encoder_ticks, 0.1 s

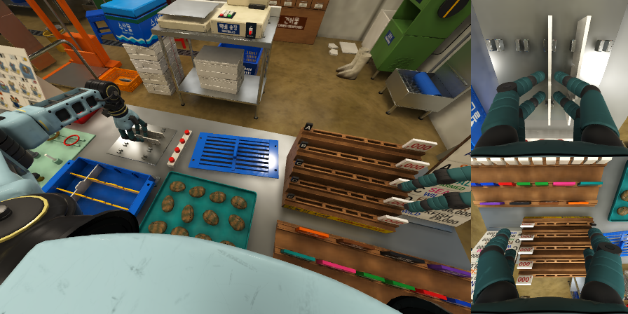R joints 109 90 -71 135 119 -116 -37, 284 -312 312, 0 0 -100, 0 100 0, 112, tips 19 -66 131, 19 66 131, -19 66 131, -19 -66 131. L joints 63 77 -77 75 -92 75 -3, 451 539 39, 0 0 -100, 100 -1 0, 12, tips 19 14 131, 19 -15 132, -19 -14 131, -19 14 131. Torso joints 683. Base. Camera 125 18 570, 52 14 -84, 25 -97 0
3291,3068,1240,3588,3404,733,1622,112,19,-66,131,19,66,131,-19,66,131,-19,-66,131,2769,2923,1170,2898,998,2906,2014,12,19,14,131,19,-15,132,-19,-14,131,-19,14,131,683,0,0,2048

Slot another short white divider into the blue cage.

3291,3067,1240,3588,3404,733,1622,112,19,-66,131,19,66,131,-19,66,131,-19,-66,131,2768,2924,1169,2900,998,2904,2015,1,19,8,131,19,-9,131,-19,-10,131,-19,9,131,683,0,0,2048
